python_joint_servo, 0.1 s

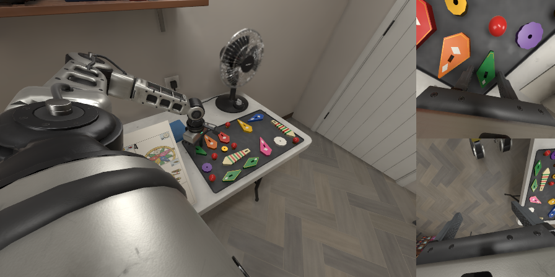R joints 104 32 -68 101 -71 115 -104, 384 -121 1138, 0 0 -100, 0 100 0, 110. L joints 69 80 -101 103 78 -60 133, 343 416 763, 0 0 -100, -96 -28 0, 52. Torso joints 396. Base. Head 49 46. Camera 93 61 1270, 46 52 -72, 75 -66 0
right.servo_j([1.810, 0.564, -1.194, 1.771, -1.243, 2.011, -1.821])
right.gripper.move(0.110)
left.servo_j([1.197, 1.395, -1.763, 1.805, 1.354, -1.046, 2.327])
left.gripper.move(0.052)
torso.move(0.396)
base.move(0.000, 0.000, 0.000)
head.move(0.849, 0.800)

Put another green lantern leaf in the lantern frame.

left.servo_j([1.196, 1.396, -1.763, 1.809, 1.352, -1.046, 2.331])
left.gripper.move(0.012)
head.move(0.848, 0.800)
